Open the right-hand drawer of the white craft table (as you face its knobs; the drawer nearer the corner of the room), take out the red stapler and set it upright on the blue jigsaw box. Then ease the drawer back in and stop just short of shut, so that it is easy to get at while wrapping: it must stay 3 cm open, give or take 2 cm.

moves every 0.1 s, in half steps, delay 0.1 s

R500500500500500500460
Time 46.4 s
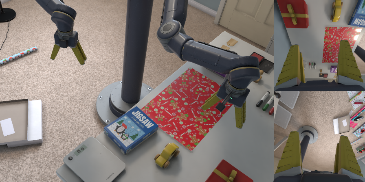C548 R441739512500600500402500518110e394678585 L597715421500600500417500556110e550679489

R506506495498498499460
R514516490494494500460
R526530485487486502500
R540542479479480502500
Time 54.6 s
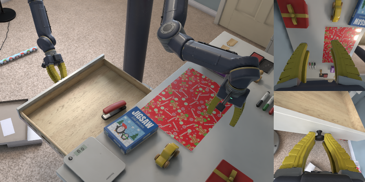C548 R420809545541554427431466436023e378716647 L597715420500600500417500556071e550679489

L502502501497496497500
L502504501495494494500
L502504499494490494500e500530506
L502506499492488491500e501540511
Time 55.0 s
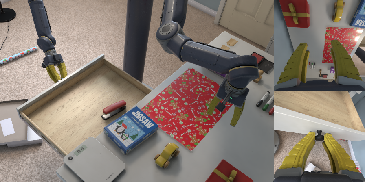C548 R420809545541554427431466436023e378716647 L597715420503600497415504553071e549683490

L501508498491486489500e498546514
L495508496487486488500e497554518
L489506496485488489500e497562522
L480508496483488488500e498568527
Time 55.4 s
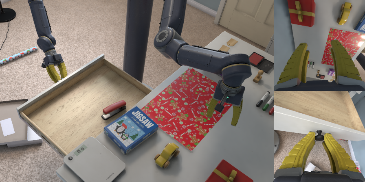C548 R420809545541554427431466436023e378716647 L597716420512599490411515543071e549695494

L468510496481490488500e497572530
L455512497478492489500e499578537
L441516501478496491500e502580542
L425522504479502494500e504582547
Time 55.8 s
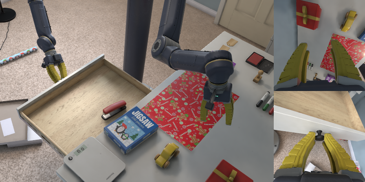C548 R420809545541554427431466436023e378716647 L589718419522595476410529533071e548712502

L409530512478506495500e507584552
L395538520481508500500e509584559
L383548533484512504500e512582562
L373556547488518507500e514580569
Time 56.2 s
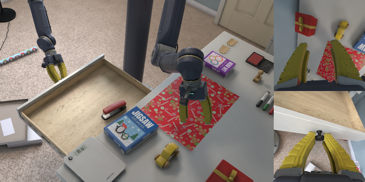C548 R420809545541554427431466436023e378716647 L568725423523589461413537532071e550730514

L367564564491520510500e518576572
L363572579494522513500e521572575
L364576594500524515500e521566575
L370576609505524516500e523558574
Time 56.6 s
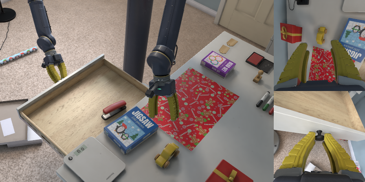C548 R420809545541554427431466436023e378716647 L539740438511587452416534542071e553745531

L380574620509524517500e523552574
L392572626513524519500e522546572
L404566630516522517500e523540568
L419558628516518515500e523532561
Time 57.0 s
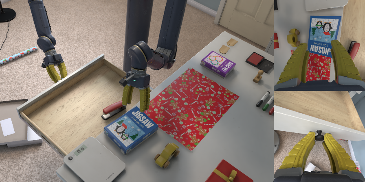C548 R420809545541554427431466436023e378716647 L513756464493590458421521558071e558756547

L432548621517516514500e520528556
L446538609517516514500e517522547
L457530593515514511500e515516540
L469524574512510508500e512512531
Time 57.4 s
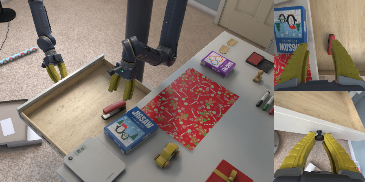C548 R420809545541554427431466436023e378716647 L499766490480593470428506569071e562761558

L479516554509506505500e509508519
L489508530508504502500
L496502511504502501500
L499500502
